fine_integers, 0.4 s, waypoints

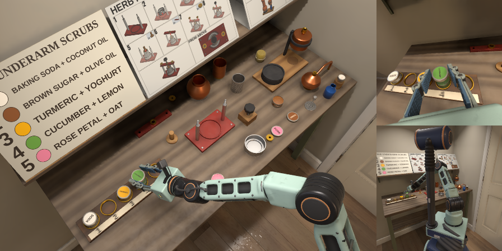R 299 700 95, 23 80 -56, 96 -27 0, 51. Base. Camera -103 410 1174, 51 14 -85, 26 -97 0
29857,69951,9550,-18859,-14246,-10054,5125,0,0,0

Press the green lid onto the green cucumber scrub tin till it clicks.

30013,70213,7232,-19478,-14592,-9411,4059,46,-22,1
